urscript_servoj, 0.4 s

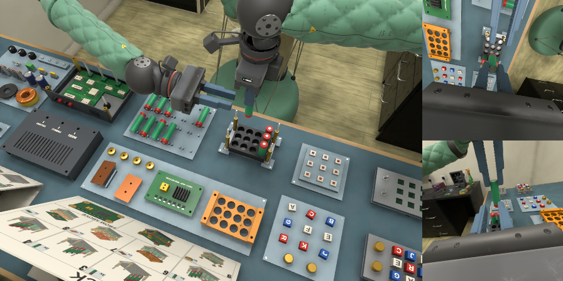R joints 87 41 -89 109 -12 27 -86, 720 88 156, -8 99 -7, 99 8 7, 23. L joints 107 42 -87 106 105 -99 156, 725 140 199, 0 0 -100, -100 0 0, 17. Torso joints 455. Base. Camera 1134 222 698, -47 -21 -86, -38 93 -1
servoj([1.5187, 0.7109, -1.5452, 1.8947, -0.2031, 0.4714, -1.5042]) # right
rq_move(202) # right
servoj([1.8593, 0.7258, -1.5249, 1.8514, 1.8349, -1.7331, 2.7266]) # left
rq_move(216) # left
set_torso([0.455])
set_base([0.000, 0.000, 0.0000])

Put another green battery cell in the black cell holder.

servoj([1.6227, 0.7068, -1.6357, 1.8486, -0.3086, 0.6523, -1.5313]) # right
servoj([1.8486, 0.7372, -1.5295, 1.8517, 1.8224, -1.7272, 2.7136]) # left
rq_move(255) # left
set_torso([0.463])
set_base([0.000, 0.000, -0.0002])
